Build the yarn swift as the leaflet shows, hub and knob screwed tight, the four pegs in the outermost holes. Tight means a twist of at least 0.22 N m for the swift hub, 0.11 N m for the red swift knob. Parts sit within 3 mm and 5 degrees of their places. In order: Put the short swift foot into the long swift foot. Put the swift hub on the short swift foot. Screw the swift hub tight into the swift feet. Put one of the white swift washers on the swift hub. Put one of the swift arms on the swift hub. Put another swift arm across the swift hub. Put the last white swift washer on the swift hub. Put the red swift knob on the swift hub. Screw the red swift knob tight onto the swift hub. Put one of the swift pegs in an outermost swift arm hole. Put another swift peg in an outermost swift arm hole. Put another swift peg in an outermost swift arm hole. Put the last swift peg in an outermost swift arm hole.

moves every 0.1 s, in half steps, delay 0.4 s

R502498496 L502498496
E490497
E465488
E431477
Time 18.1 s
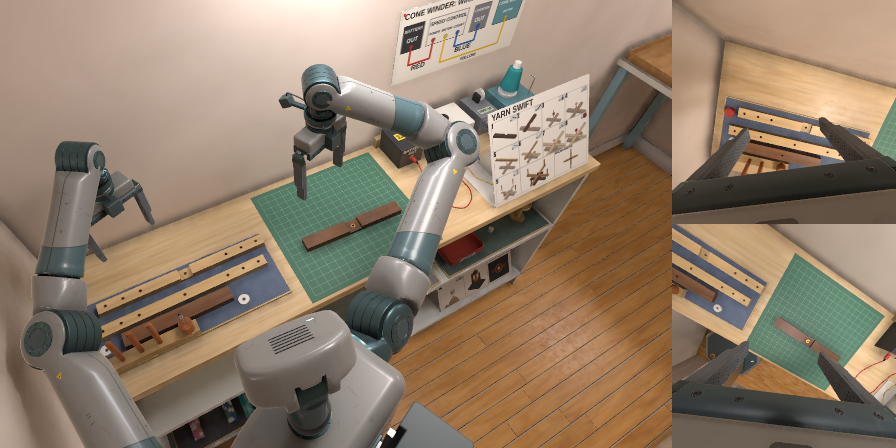C553 R494705440500600500561500580128e569677440 L377728409500600500560500580128e381694331

E400466
E381460
E380460
L500498496 E398466
E432477
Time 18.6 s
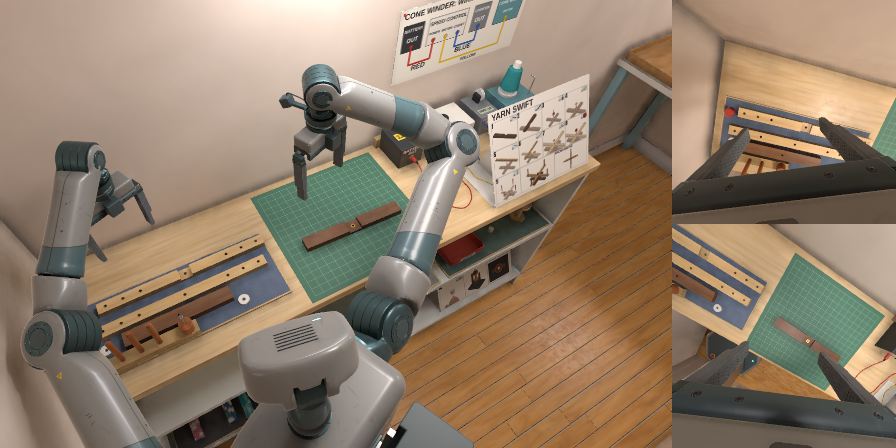C553 R494705440500600500561500580128e569677440 L377728409500600500560500580128e382694331

hold
hold
hold
hold
hold
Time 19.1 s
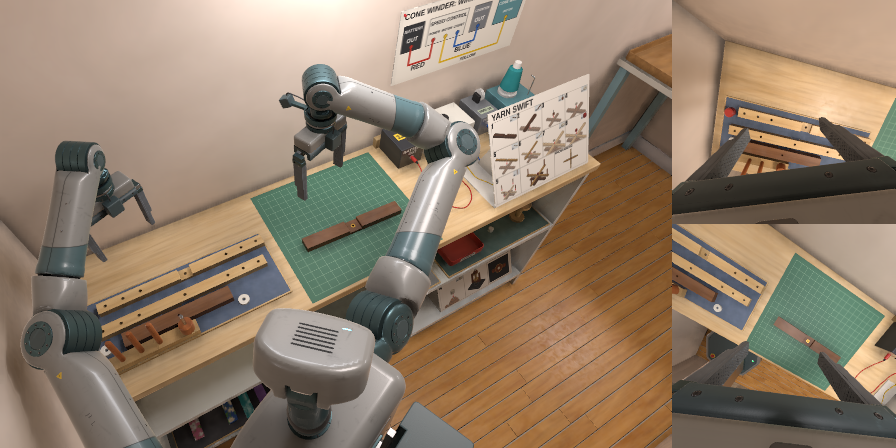C553 R494705440500600500561500580128e569677440 L377728409500600500560500580128e382694331

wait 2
B499496497
B498488490
R502498499 B496478482
B494468473
B492459466
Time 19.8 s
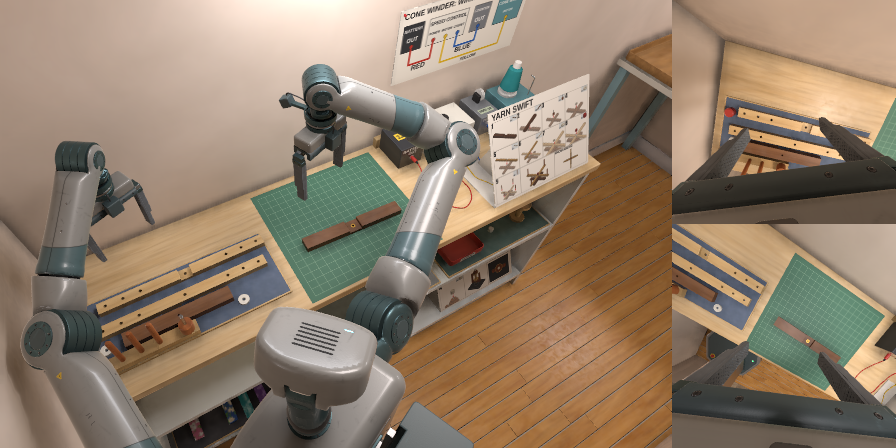C553 R494705440500600500561500580128e569677440 L377728409500600500560500580128e381694331

B491451459
B489445454
B488441449
B487438447
B486436445
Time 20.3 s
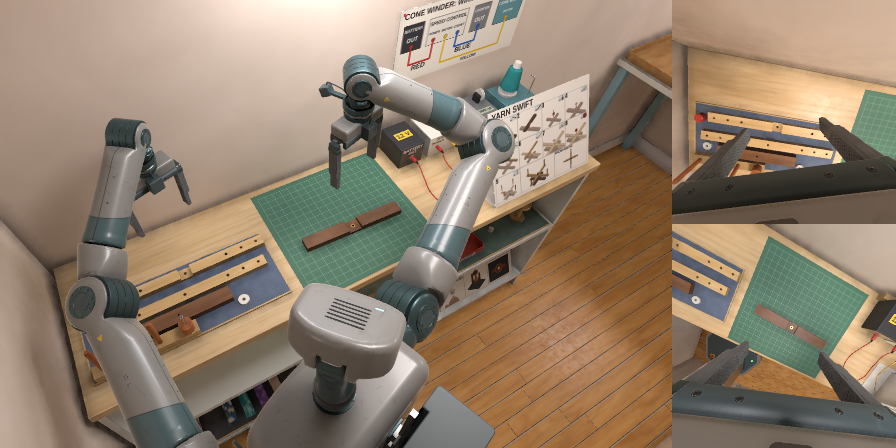C553 R514705448500600500566500575128e590677443 L396728426500600500566500575128e395694348

B486436446
B487438447
B488441450
B489446455
B491454461
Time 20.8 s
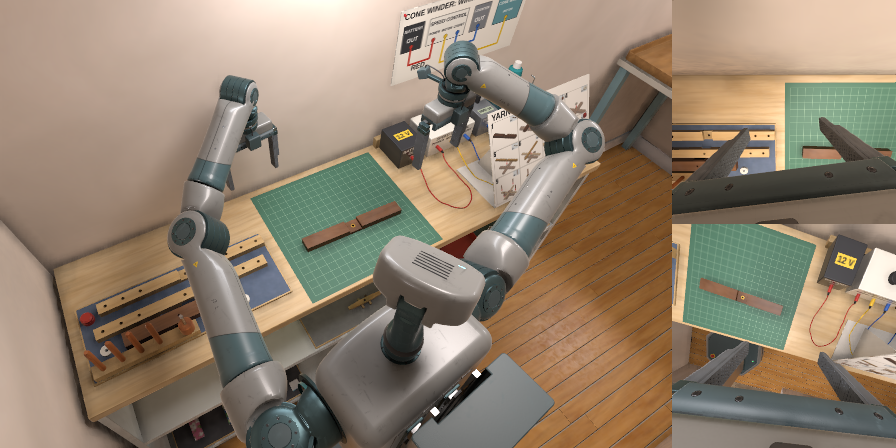C553 R574705465500600500580500560128e641677445 L453728467500600500580500560128e432694387

B493462467
B494471475
B496480483
B498491492
hold
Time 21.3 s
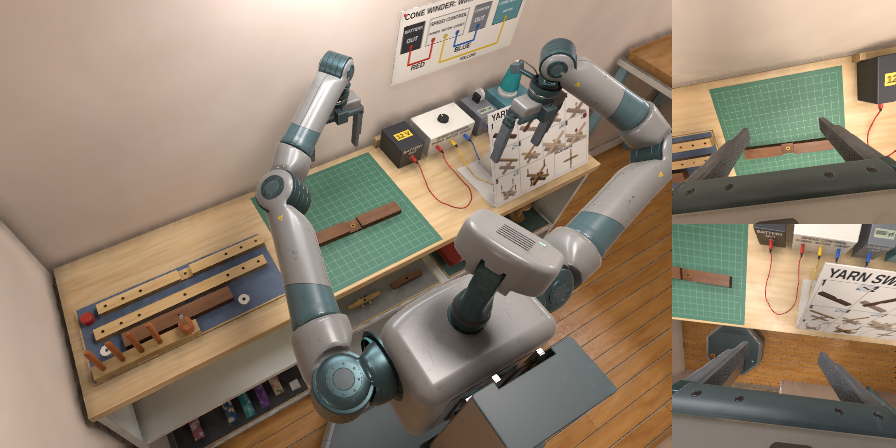C553 R620705469500600500588501547128e688677438 L502728489500600499588501548128e472694416

hold
hold
hold
R506500497
hold
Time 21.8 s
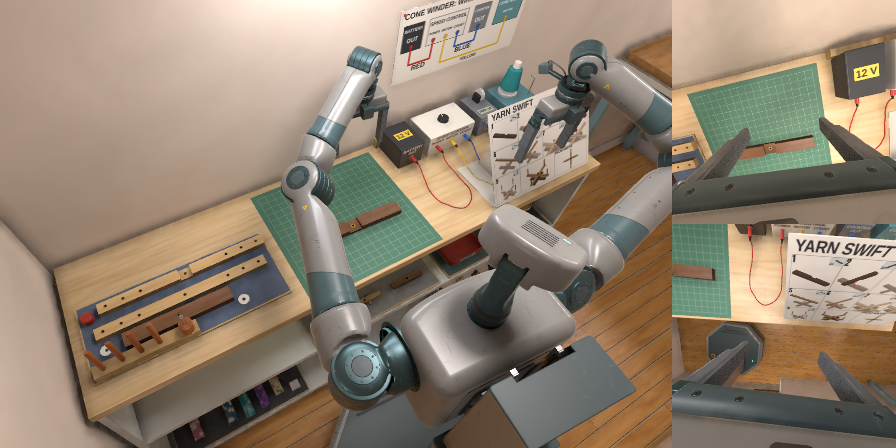C553 R636705468500600500591500543128e703676434 L518728494500600500590500543128e486694423

hold
hold
hold
hold
hold
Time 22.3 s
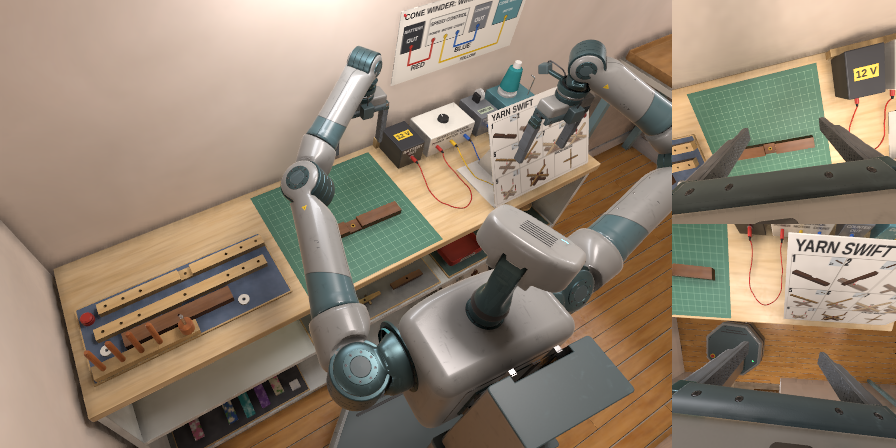C553 R636705468500600500591500542128e703677433 L519728495500600500590500543128e486694423

R500496497 L499496496
R499486496e499490501 L499488496e507488502
R497472497e499474501 L499472496e507474502
R497454497e497458503 L499454496e507456502
R499440496e497446503 L499438496e510442502
